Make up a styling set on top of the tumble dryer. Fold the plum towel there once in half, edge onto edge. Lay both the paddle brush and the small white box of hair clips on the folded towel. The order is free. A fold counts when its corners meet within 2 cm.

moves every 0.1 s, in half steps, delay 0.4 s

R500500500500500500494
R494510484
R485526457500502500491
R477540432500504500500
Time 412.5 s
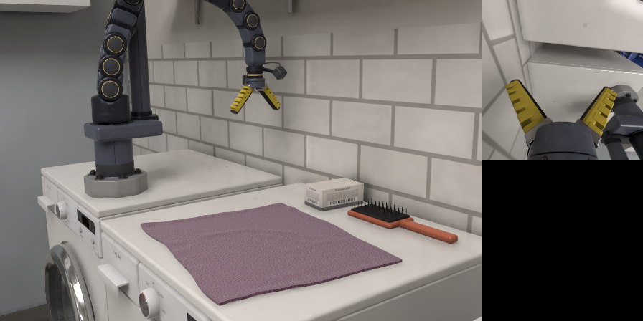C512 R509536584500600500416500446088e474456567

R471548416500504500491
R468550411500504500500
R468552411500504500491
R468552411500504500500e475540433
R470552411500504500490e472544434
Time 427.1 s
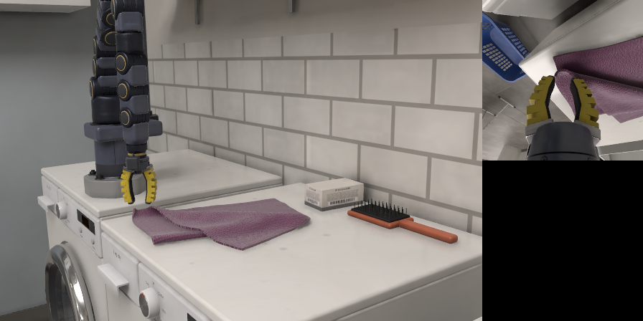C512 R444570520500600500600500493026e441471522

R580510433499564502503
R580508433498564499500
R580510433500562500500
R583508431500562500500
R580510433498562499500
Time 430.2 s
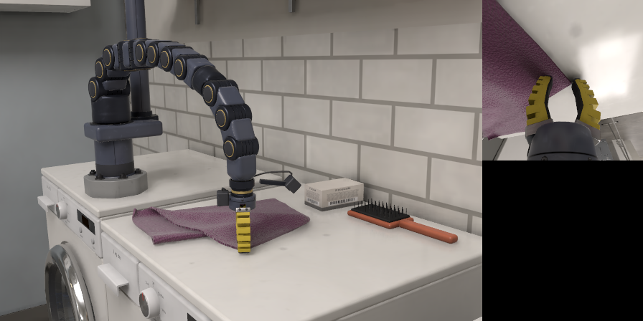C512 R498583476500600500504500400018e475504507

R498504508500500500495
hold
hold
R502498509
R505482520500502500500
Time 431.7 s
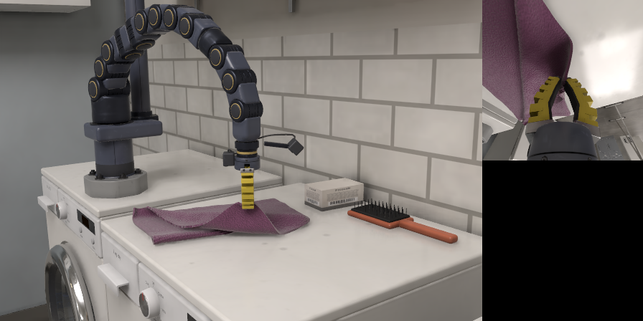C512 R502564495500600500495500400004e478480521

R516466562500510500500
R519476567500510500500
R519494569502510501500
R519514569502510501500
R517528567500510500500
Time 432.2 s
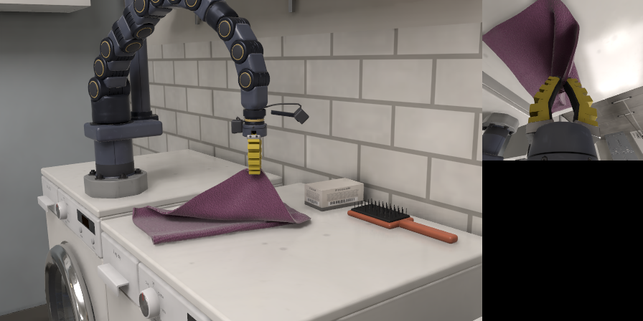C512 R506553509500600500487500401004e480467534

R516534564500510500500
R517540560500510500500
R516546556500510500500
R515550552500508500500
R512554549500508500500
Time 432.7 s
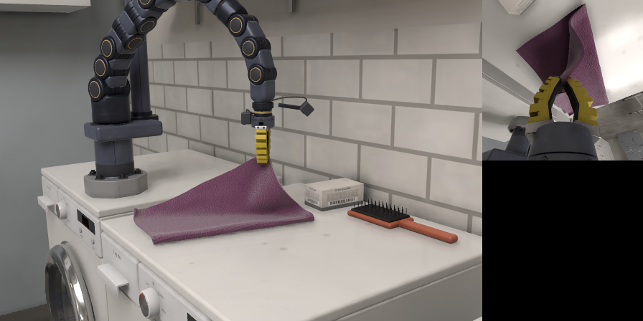C512 R511556529500600500477500403004e486468547

R509550542500506500500
R509542536500504500500
R506530524500504500500
R501514511
hold
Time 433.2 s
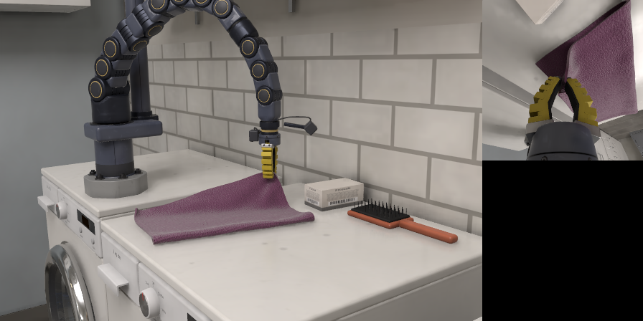C512 R515569543500600500470500405004e493477556

hold
hold
R503514513
R503526526
R504532532
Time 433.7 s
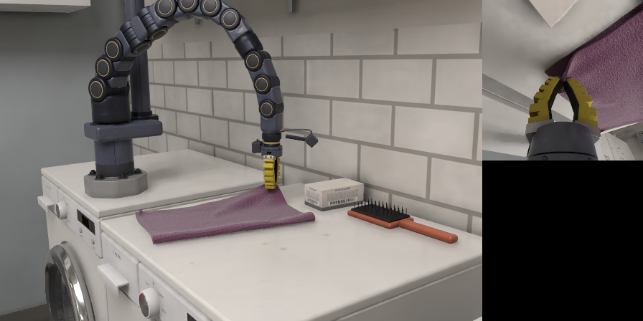C512 R516573546500600500468500405004e495480558

R504528530500500500516
R501516519
hold
hold
R500500500
hold
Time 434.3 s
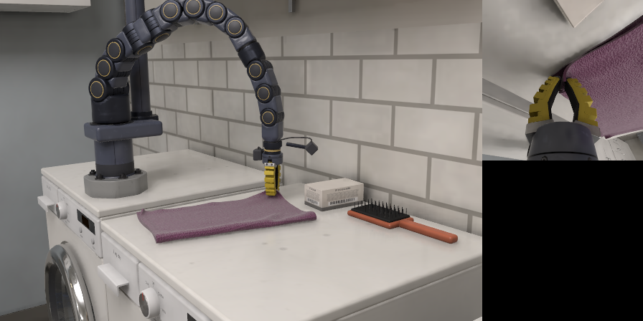C512 R517580553500600500468500405019e498486562

R501500502
R505496514
R508494525
R511494530
R511500528
R505510518
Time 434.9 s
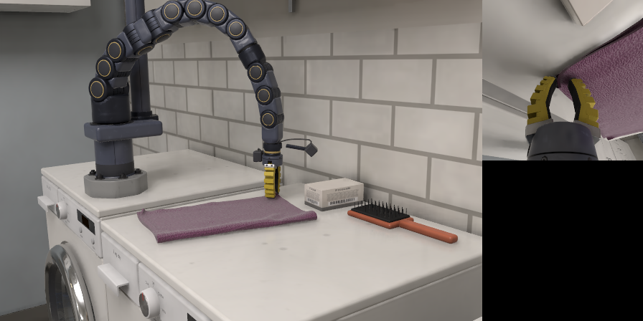C512 R517580554500600500468500405020e498485564

R500518508
R499514502
R500502500
R500478500
R500460500
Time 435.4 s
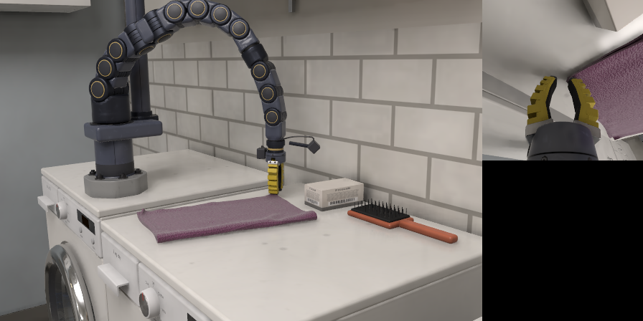C512 R519581560500600500468500405020e500487568

R500470500
hold
hold
hold
R499468498
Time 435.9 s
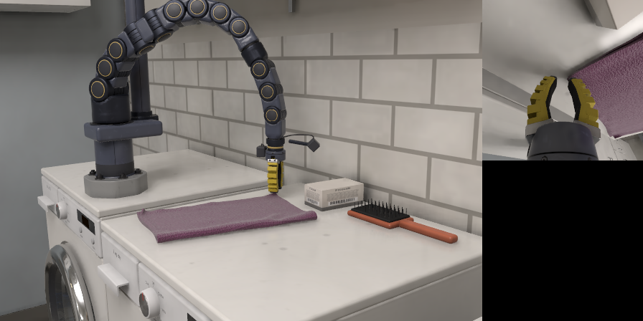C512 R519576560500600500468500405020e498482569

R491440495500496500500
R463446482501478498500
R434468468500460500504
R411490461499450502500
R402500457500444500505
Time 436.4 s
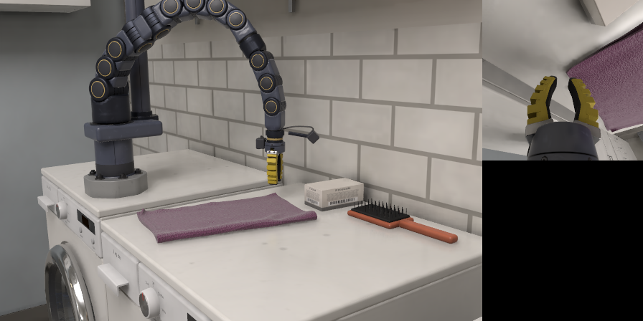C512 R518569560500600500469500405020e496477569

R399504454500442500500
R399504454500442500500
R399504454500442500500
R400506454500440500504
R400506454499442502500
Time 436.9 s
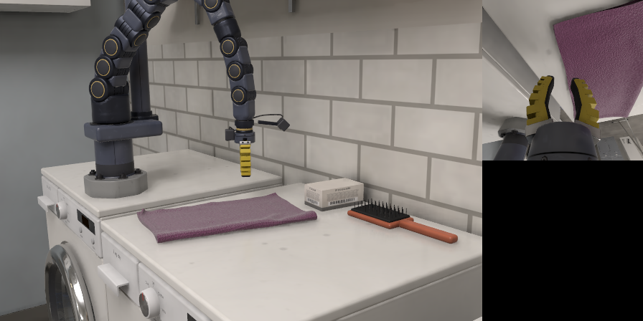C512 R495566549500600500514500401029e482469556

R399504454499442502500
R400504454500442500500
R403504453500444500503
R410504459500448500500
R423504465498456499500
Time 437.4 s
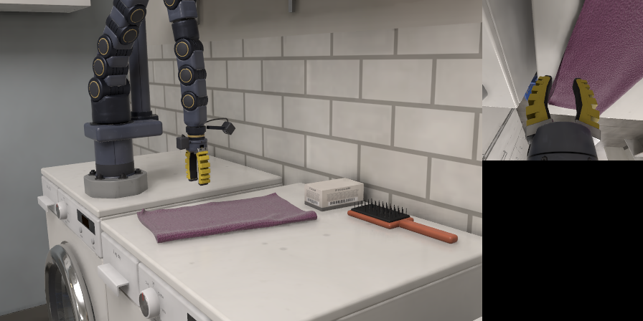C512 R467567536500600500564500423035e463468538

R454504479498474499500
hold
R501500498
hold
hold
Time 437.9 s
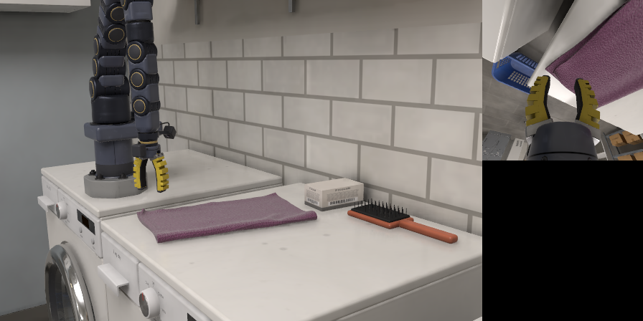C512 R446568527500600500590500456039e445469527

hold
R498518501501500502500
R493536502
R493542504502500501500
R493540504502500501500
R496536501
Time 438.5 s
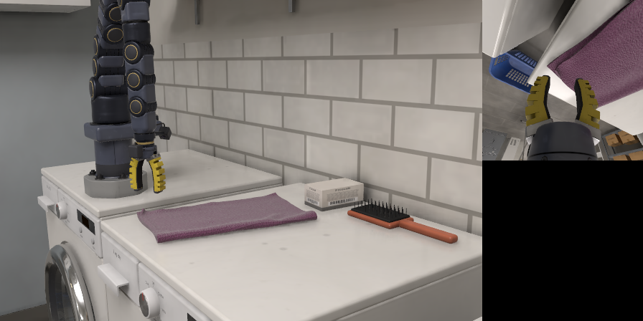C512 R446570527500600500590501457039e446471527

R498528499500500500487
R502518499
R509506498500500500478
R511500497
R510498494500500500491
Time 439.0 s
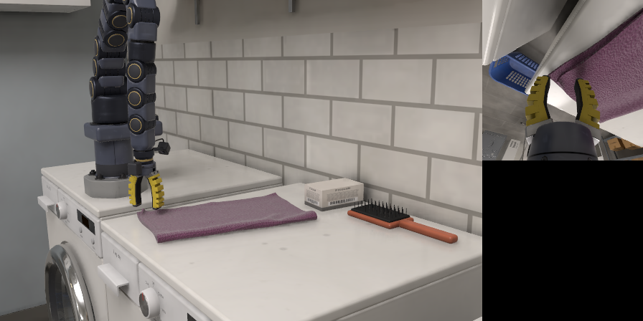C512 R444579527499600502590501457039e450481524

R510500494500500500491
R509500496500500500494
R507500498500500500495
hold
hold
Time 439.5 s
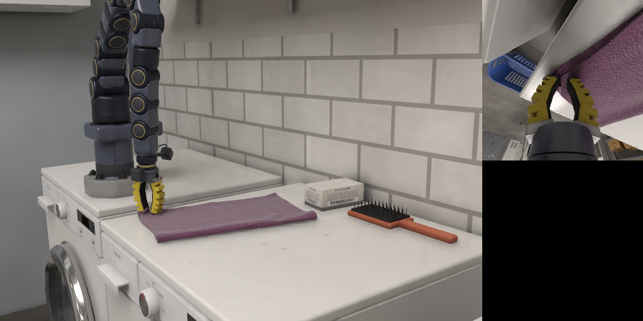C512 R447581526499600502590501457010e452482523

R502496499
R509482496
R519466493
R526454488
R529446485
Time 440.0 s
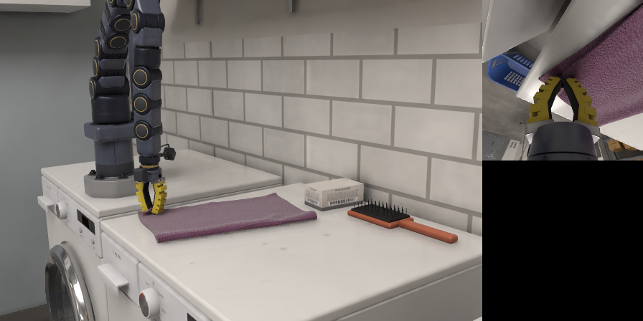C512 R448581526499600502590501457003e452481523

R534442482e486448513
R531442484
R521440493
R504442501
R476464512
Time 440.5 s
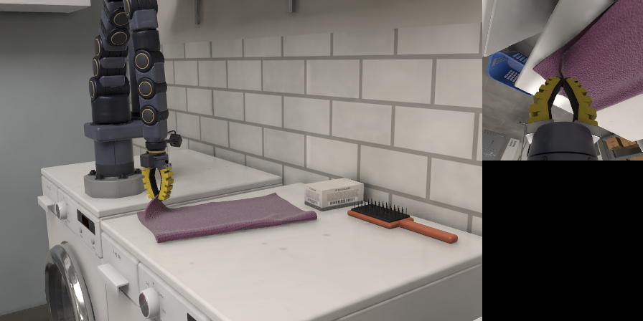C512 R454569523500600501590501457002e447469525

R454490525
R447516529504500501500
R450536524505500503500
R464552519507500504500
R474558514509500505500
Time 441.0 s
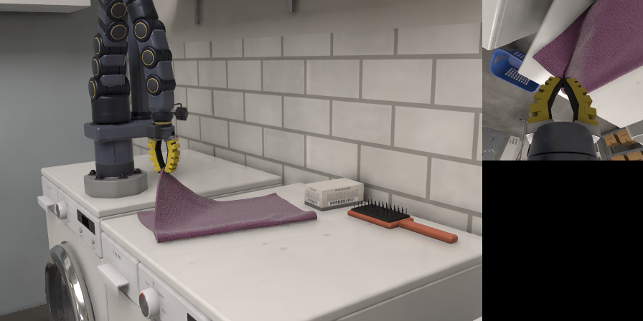C512 R454556523500600501590501457002e441459530

R484554506508500502500
R486544507505500503500
R493524504
R498508501
hold
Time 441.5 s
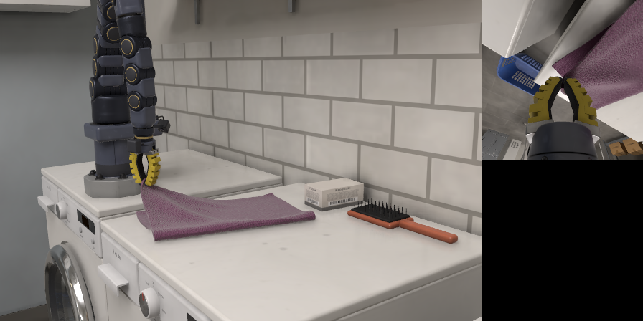C512 R444568528497600508590506457002e441471524

hold
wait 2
R494514500
R489528501
R487534503
R487530503500500500517
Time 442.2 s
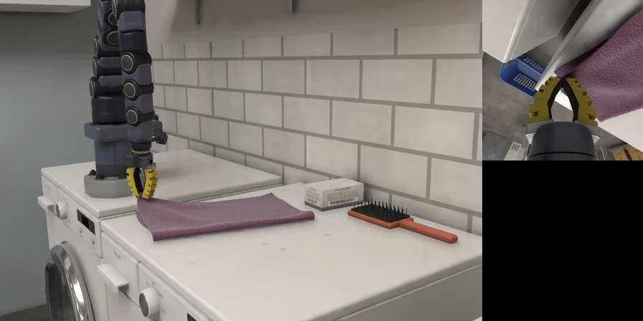C512 R442573529495599509590508457003e443474523

R491518502
hold
R500500500
hold
hold
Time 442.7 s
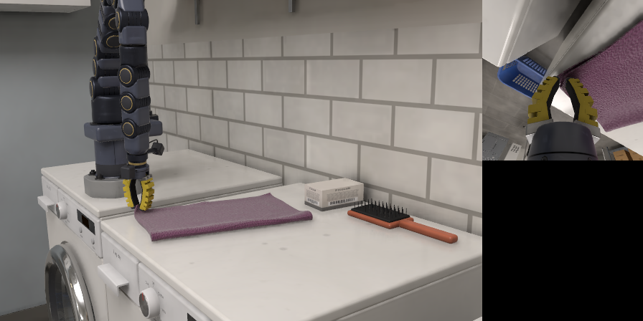C512 R440580530496599510590508457020e444481520

R498500501
R488494505504500501500
R477490508510500503500
R472492511514500504500
R474498512512500503500
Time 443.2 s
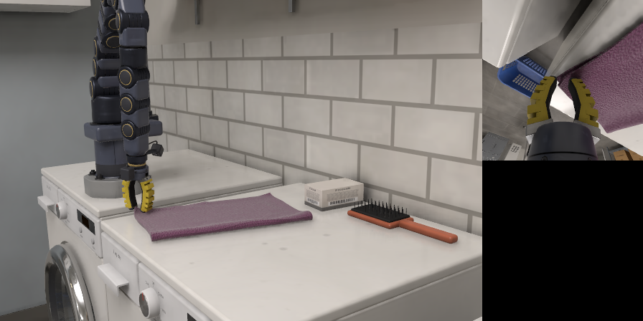C512 R439580530496599509590508457020e445481520

R483508508508500502500
R493518504
R498514501
R500500500
R500478500
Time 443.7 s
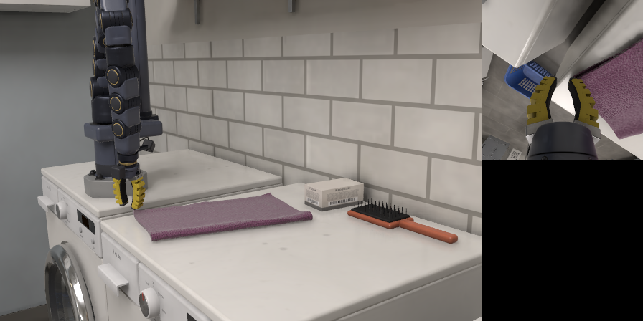C512 R433579532493598518590514458020e436482517

R500460500
R502470499
R502490501
hold
hold
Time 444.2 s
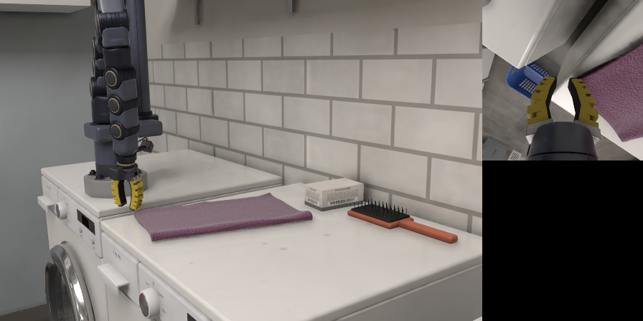C512 R433576532493598518590514458020e434479518

R501468498
R506438500500502500504
R541438501498506499500
R576456504498512499510
R598478506496516499500
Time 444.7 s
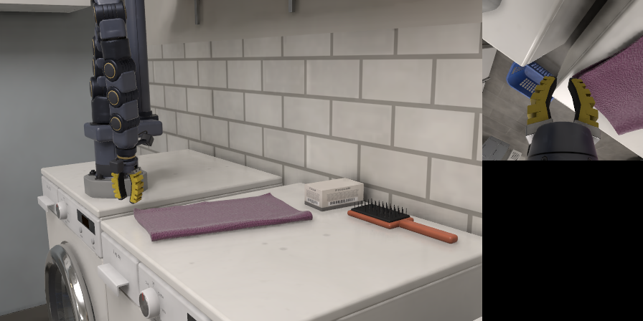C512 R433573533493598519590514458020e433475519

R608494508496516501517
R612502507496516501500
R612504506494518498517
R610504507494518498500
R610504507494518500505
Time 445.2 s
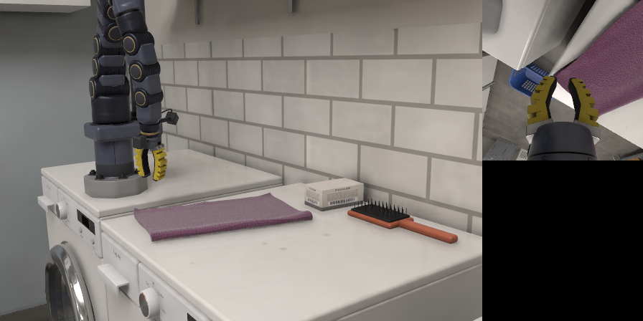C512 R456563534495599516584513447036e443466527

R610502507494518500500
R612502506494518498505
R610504507494516498500
R610504507494516500506
R611504505494518500500
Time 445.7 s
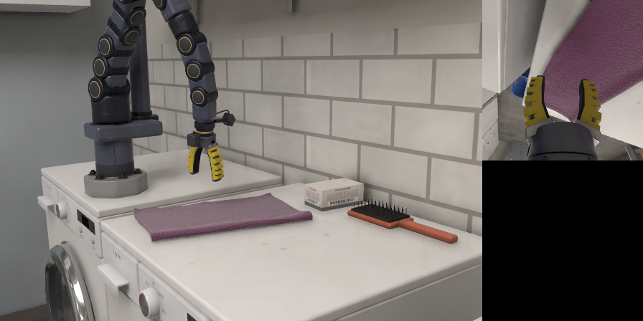C512 R487563535497599511573509433057e467468534

R613502504494518498505
R611504505494518498500
R611502505494518498506
R609504504494518500500
R603502503494516500505
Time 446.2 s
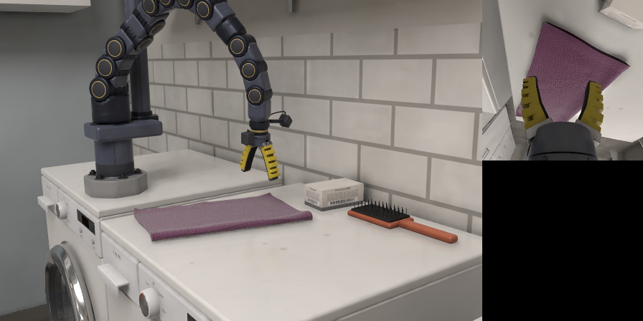C512 R514564537499600507563506422072e488475544

R588502503494514498500e549548519
R572502503494512498500e536546506
R557504503496510499500
R535502501
hold
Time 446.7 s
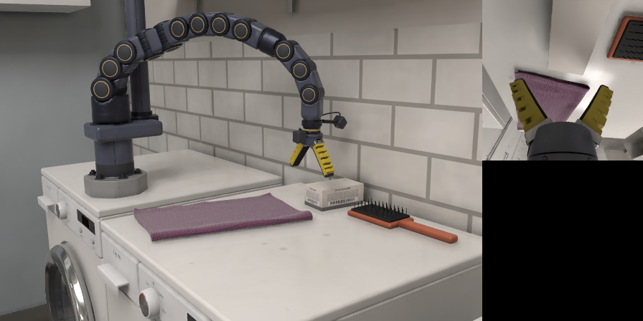C512 R543565538500600502550501414084e505488553

hold
hold
R507512514
R511526528
R510538525
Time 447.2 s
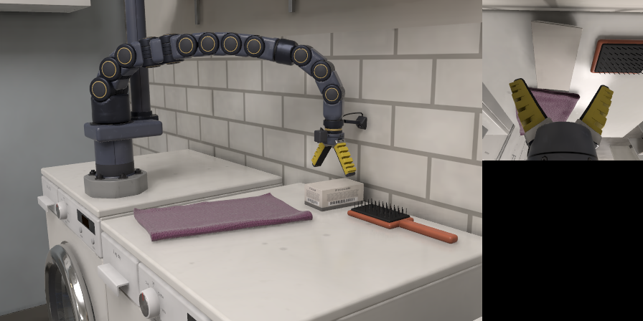C512 R550565539500600500546500411084e509495554

R506542516
R504542507
R501540502
R498528499
hold
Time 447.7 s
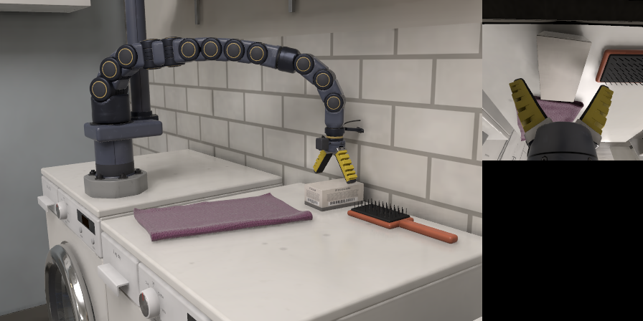C512 R553574544500600500547500411084e511501557

hold
R499498502500500500460
R499500502500500500460
R500500500500500500460
R500502500499500502460
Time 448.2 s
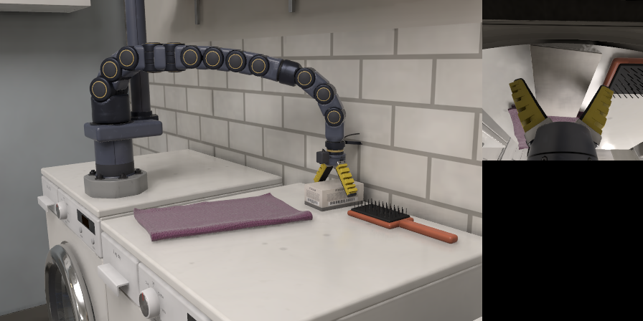C512 R553578544500600500546500411084e511506557

R500500500500500500490
R500500500500500500490
R500500500500500500490
hold
hold
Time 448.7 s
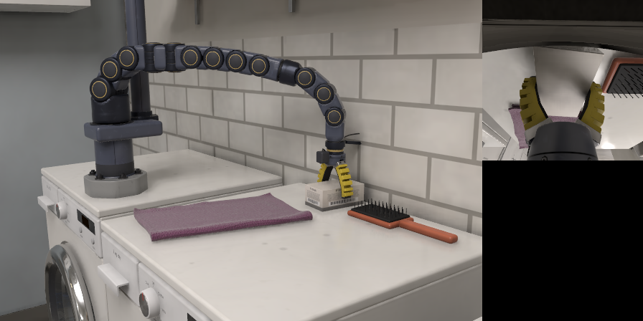C512 R553578544500600500546500411065e511506557

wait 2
R492474500
R482448497
R464438494500502500500
R448442494500504500500
R427456493500508500500
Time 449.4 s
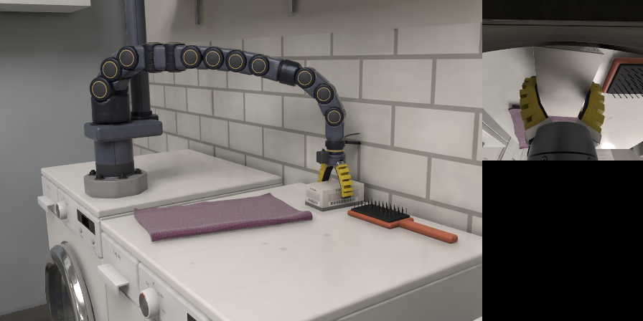C512 R552578544500600500546500411065e511503557

R413474491502510501500
R405490491501510502500
R403502490499510502500
R401510490500508500500
R401514490500508500500
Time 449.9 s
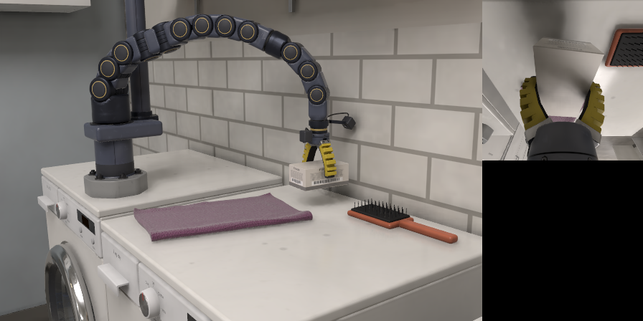C512 R536564542501600500542500409065e501481555

R411518492501508502500
R425516492499506502500
R452510495
R480504499
hold
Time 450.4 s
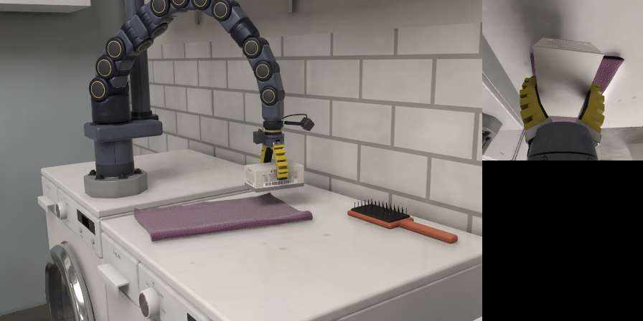C512 R510567540500600500534500406065e488474549

R500498500
R500498500
R500508500
R500524500
R500530500
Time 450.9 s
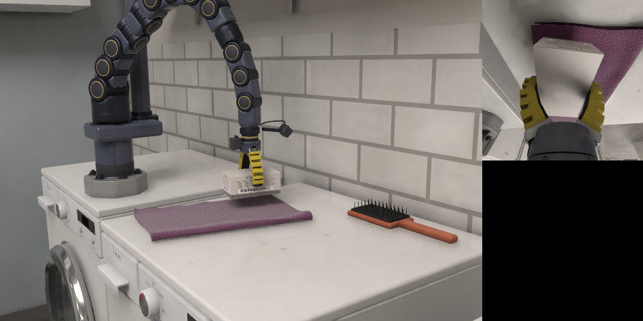C512 R503568539500600500533500406065e485474548

R500530500
R500520500
R500506500500500500513
R500500500
hold
hold
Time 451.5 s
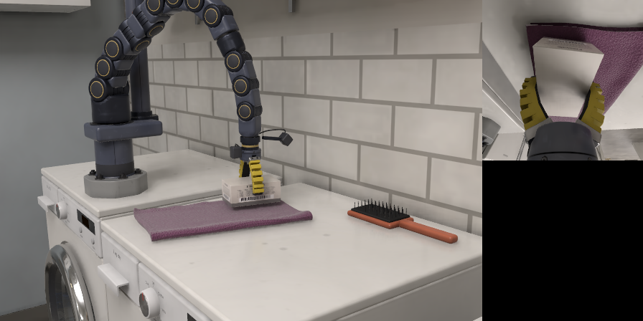C512 R503575539500600500533500406065e488479547

hold
hold
R500470500
R504442499501504498500
R522438494501524498500
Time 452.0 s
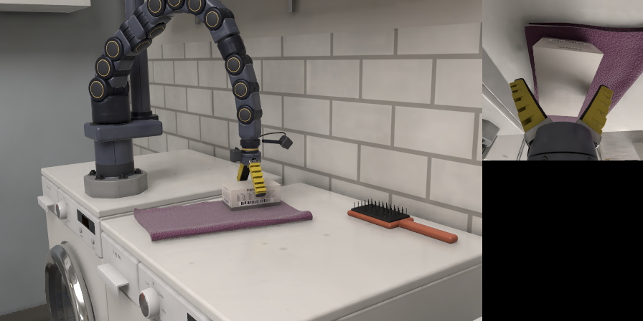C512 R503575539500600500533500406084e488480547

R542454489499546498500
R560470485497562495500
R569484483496572493500
R571492482496574493500
R573494482496576493500
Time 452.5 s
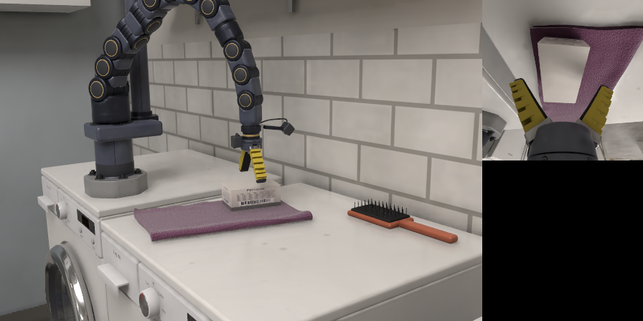C512 R507565538501600500521499402084e486471549

R575494483496576493500
R573500482494572490500
R583510477484556481500
R594518474470538471500
R600528475466528466500e533562523
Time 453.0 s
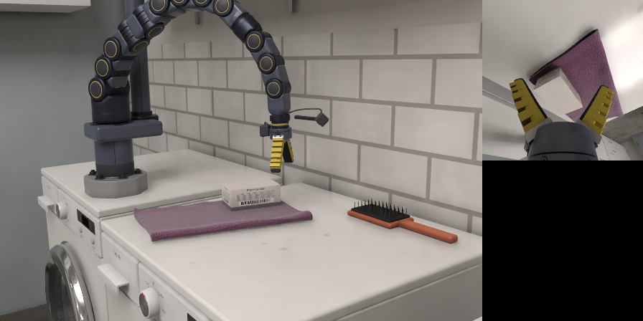C512 R525561534505600494455497411084e495475552

R601528478464524465500
R588528480467520468500
R573522484474516472500
R542512489484508483500
hold
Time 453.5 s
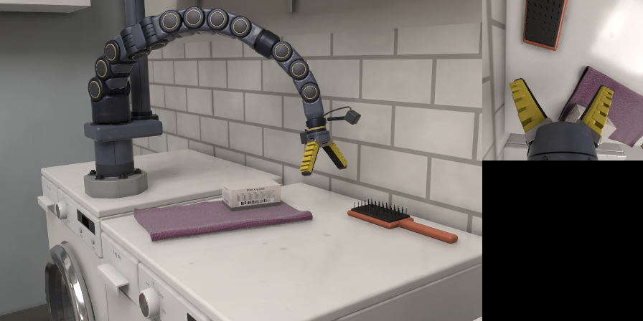C512 R550565528520593470422496438084e504491556

R501502498498500499500
hold
R501504496500500500504
R514516485
R528530474500498500500
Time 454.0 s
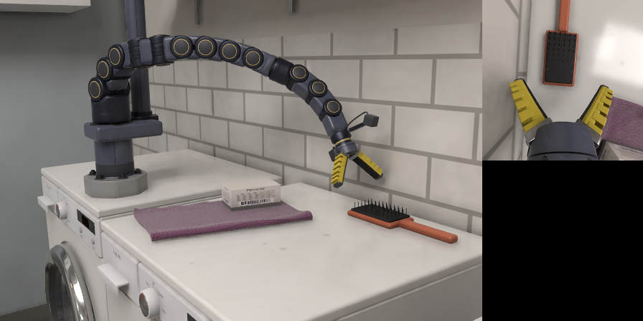C512 R563569525530583453416500446084e507502557

R527538476
R517542482e509566496
R509546490e509550505
R503542497e508536510
R500524500e504518507
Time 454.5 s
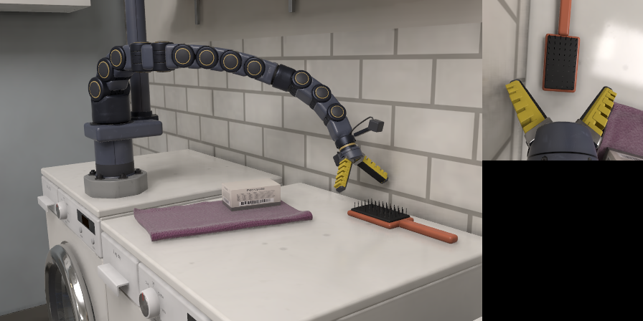C512 R567573521530583454416500446088e508513554

R500506500e501504502
Re501500502
R502500501500500500460
R502500501500500500460
R500500500500500500460
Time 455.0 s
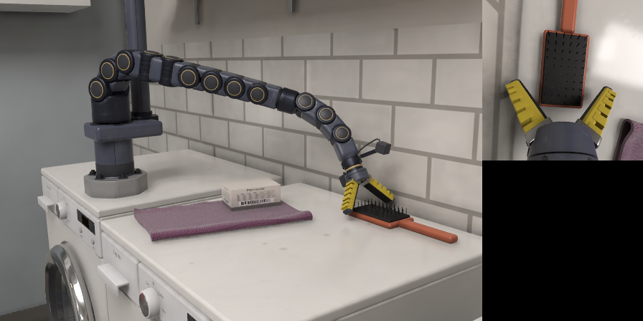C512 R568583519530583453416500446088e510521555

R498500501500500500460
R498502499500500500490
R500502500500500500490
R500502500500500500490
hold
